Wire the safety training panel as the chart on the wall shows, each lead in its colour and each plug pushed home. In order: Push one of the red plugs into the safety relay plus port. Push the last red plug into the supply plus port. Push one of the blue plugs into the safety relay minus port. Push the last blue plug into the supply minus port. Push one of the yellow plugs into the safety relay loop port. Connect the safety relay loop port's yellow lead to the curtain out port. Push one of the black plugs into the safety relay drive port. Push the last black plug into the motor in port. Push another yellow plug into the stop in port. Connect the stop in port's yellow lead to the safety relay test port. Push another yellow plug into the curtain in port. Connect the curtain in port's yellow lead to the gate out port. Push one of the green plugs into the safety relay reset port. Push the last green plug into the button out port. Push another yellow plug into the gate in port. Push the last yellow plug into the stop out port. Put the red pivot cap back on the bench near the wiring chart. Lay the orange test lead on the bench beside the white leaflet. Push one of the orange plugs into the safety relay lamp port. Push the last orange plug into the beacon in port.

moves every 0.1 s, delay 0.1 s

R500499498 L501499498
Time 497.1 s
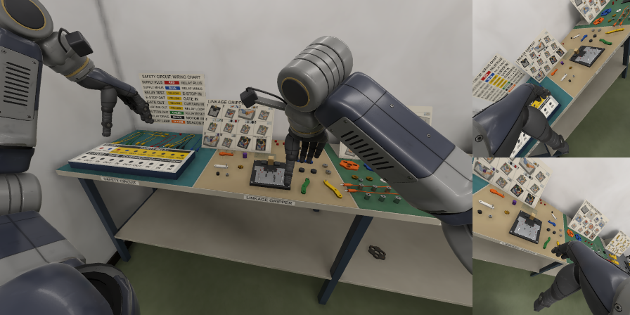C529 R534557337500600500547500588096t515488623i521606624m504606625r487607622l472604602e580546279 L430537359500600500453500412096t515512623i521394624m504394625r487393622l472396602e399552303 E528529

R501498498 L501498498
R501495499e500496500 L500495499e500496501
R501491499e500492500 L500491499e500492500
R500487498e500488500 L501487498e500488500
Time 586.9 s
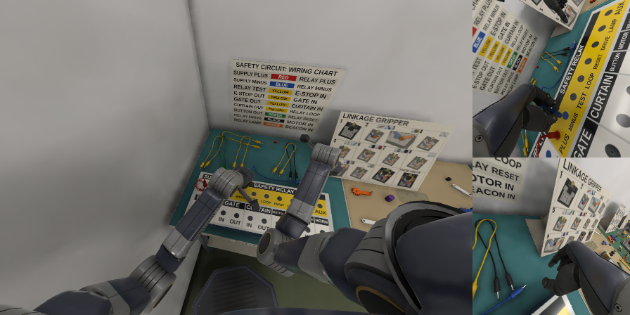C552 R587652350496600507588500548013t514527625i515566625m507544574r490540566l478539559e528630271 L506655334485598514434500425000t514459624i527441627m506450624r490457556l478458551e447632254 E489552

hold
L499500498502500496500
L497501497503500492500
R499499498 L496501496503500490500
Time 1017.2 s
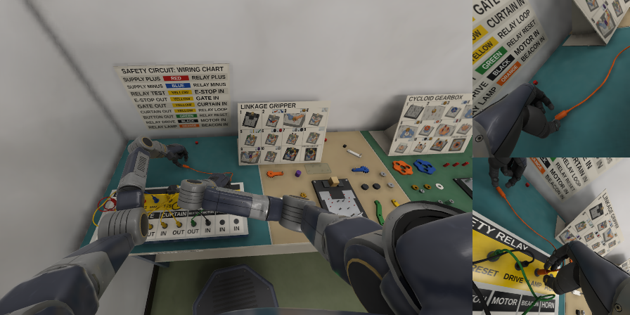C552 R485656328524597497519499598011t515533624i524556625m506561625r490543556l478542551e544622294 L435670375512599494455500411013t515472625i515434625m506456574r490460566l479461559e430614281 E489552

Rt500505500i499495500m500495500
Rt500504500m500495500
Rt500504500m500495500
Rt501500500m500497500
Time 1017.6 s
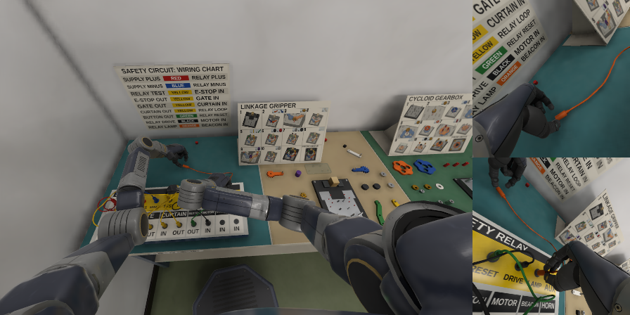C552 R485656328524597497519498598001t515537624i524553626m506555625r490540566l479539559e544622294 L435670375512599494455500411013t515472625i515434625m506456574r490460566l479461559e430614281 E489552

Rt501505499i499496499m500499499r500500499
Rt501511497i499492498m499496498r500500497l500500498
Rt501509497i499493498m500497498l501500497
R501501499t501509497r500500497
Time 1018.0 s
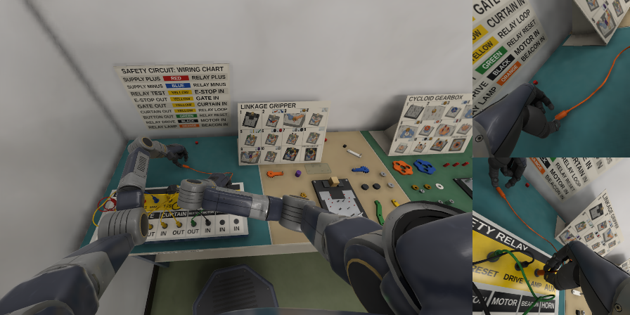C552 R485656328524597497519498598000t515540624i524550626m506552625r490540564l479539558e544622294 L435670375512599494455500411013t515472625i515434625m506456574r490460566l479461559e430614281 E489552

R502503499t501509497i498494498m500496498r500500497l501501497
R502505498r500500497
R502508498t501511496r500500497l500500498
R502511498t501512496i498494498m499495498r500500497l500500498
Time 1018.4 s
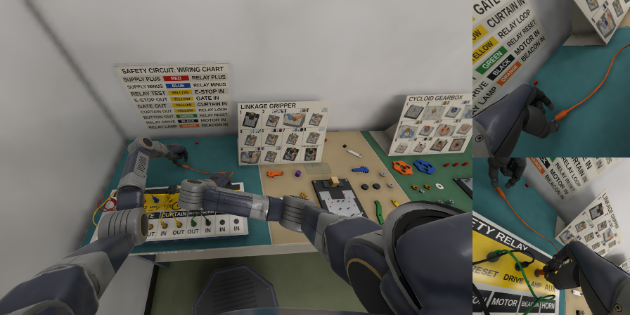C552 R485657328524597497519498598000t515540624i524549625m506552624r490540561l479539555e544622294 L435670375512599494455500411013t515472625i515434625m506456574r490460566l479461559e430614281 E489552

R503512498t502513496l500500498
R503512498r500501498l500501498
R504512497i498494497r500501498
Rl500501499
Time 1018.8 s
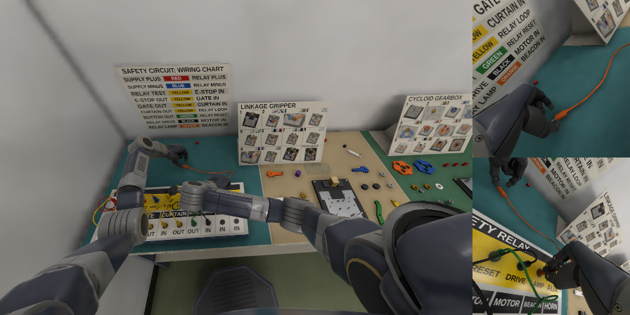C552 R485659329523597498519497598000t514541624i524548625m505550624r490541558l479540552e545623294 L435670376512599494455500411013t515472625i515434625m506456574r490460566l479461559e430614282 E489552

R504510498
Rr499501499l500501499
hold
hold
Rr500502499l500501500
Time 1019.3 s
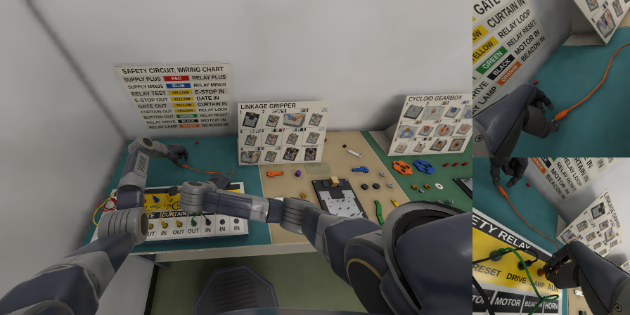C552 R485659329524597498519498598000t514542624i525549625m505550623r490543556l478542551e545623294 L435670376512599494455500411013t515472625i515434625m506456574r490460566l479461559e430614282 E489552

hold
L501499501
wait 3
R504505499t503509496i498495498m500498499r500500501
R503501500t502499499i499503500m501506501r500499502l500500502e500498504
R503500500t501489501i500512501m501514502r500498505l501497505
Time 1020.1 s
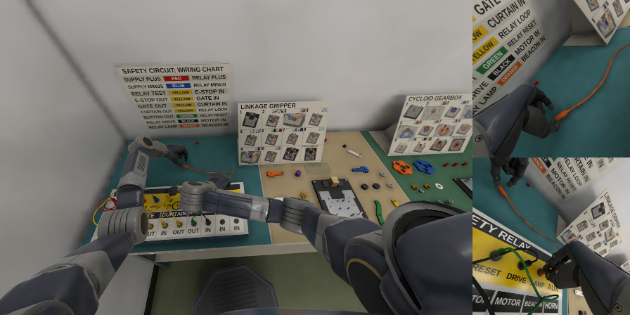C552 R485659328524597497519498598000t514542623i525549625m505550624r490543556l478542551e544622294 L435670376512599494455500411013t515472625i515434625m506456574r490460566l479461559e430614282 E489552

R503498500t501485501i499516500m501515501r500497508l501497507 L502499499
R503495500t500486501i499515500m501516502
R502489500t500493500i499512499m501510501r500499505l500500504
R501478500i499504500m500502500
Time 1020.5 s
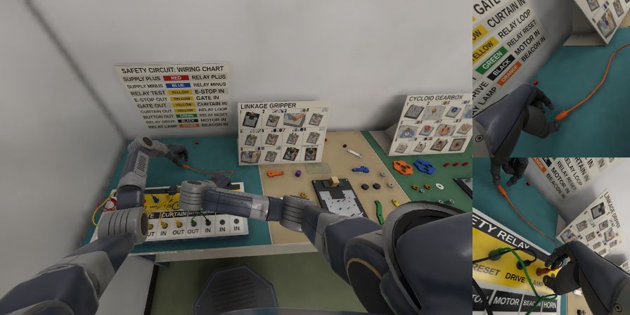C552 R485657328524597497519499598020t515529624i524564625m506565625r490540564l479539558e544622294 L435670376512599494455500411013t515472625i515434625m506456574r490460566l479461559e430614281 E489552

R500471499i500499500m500499500e492499499
R500480499m500498500e492503493
hold
Rm500498500
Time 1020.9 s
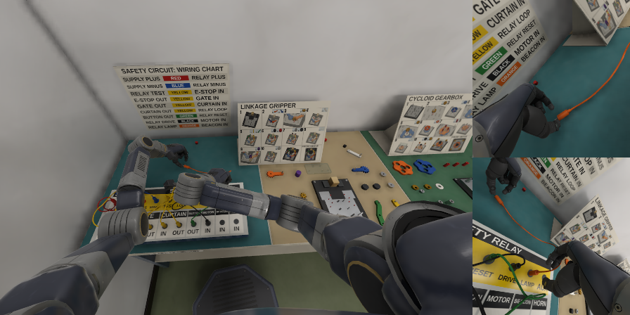C552 R485648328524597497519499598025t515527624i524566625m507567625r490540566l478539560e542622293 L435670376512599494455500411013t515472625i515434625m506456574r490460566l479461559e430614281 E489552

hold
hold
hold
hold
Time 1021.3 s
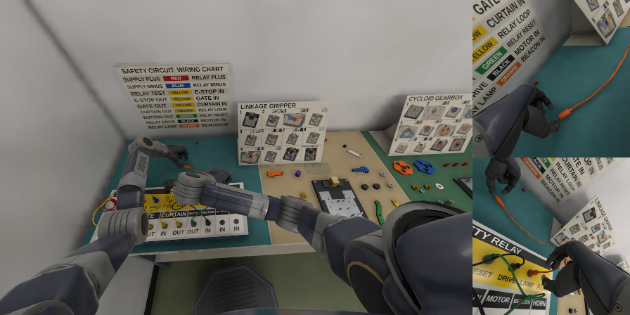C552 R485648328524597497519499598024t515527624i524566625m507566626r490540566l478539560e542622293 L435670376512599494455500411013t515472625i515434625m506456574r490460566l479461559e430614281 E489552

hold
hold
R501499499m499500499
hold
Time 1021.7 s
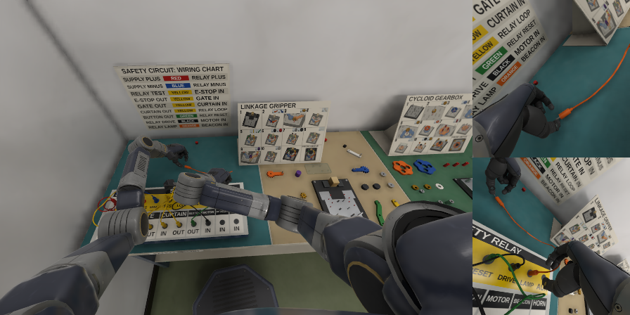C552 R485648328524597497519499598024t515527624i524566625m507566625r490540566l478539560e542622293 L435670376512599494455500411013t515472625i515434625m506456574r490460566l479461559e430614281 E489552

R501495500501501504500 L502501497500498500500
R500488501503501511500 L506504493500494500500
R499484504504501516500 L507507492500494500500
R497483508504501517500 L504507496500497500500
